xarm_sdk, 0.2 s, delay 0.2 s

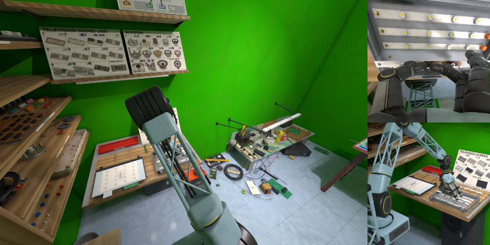R 698 -18 69, 0 -11 -99, 0 -99 11, 6, tips 0 -16 158, 30 95 176, 0 13 160, -30 97 175. Base. Camera 22 167 838, 77 -34 -54, -40 -91 0
arm.set_servo_cartesian([698.1, -18.5, 69.2, 173.5, -0.1, -0.2])
arm.set_gripper_position(36)
arm.move_thumb(0.0, -16.2, 158.0)
arm.move_index(30.3, 94.8, 175.9)
arm.move_middle(0.0, 13.5, 160.3)
arm.move_ring(-30.3, 97.4, 175.3)
base.move(0.0, 0.0, 0.0)

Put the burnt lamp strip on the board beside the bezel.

arm.set_servo_cartesian([726.7, 43.6, 94.9, 173.5, 0.0, -0.2])
arm.set_gripper_position(0)
arm.move_thumb(0.0, -9.2, 153.7)
arm.move_index(30.3, 94.1, 175.9)
arm.move_middle(0.0, 2.3, 154.1)
arm.move_ring(-30.3, 95.1, 176.5)
base.move(-0.1, 0.0, 0.0)
